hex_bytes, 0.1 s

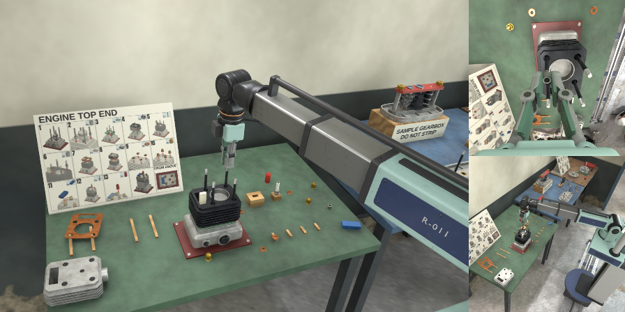R 29 615 934, 0 100 0, 37 0 -93, 11. Base. Camera 850, 4 54 84, 100 -8 0

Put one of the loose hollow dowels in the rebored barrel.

8008008B4800800800FF9800800800
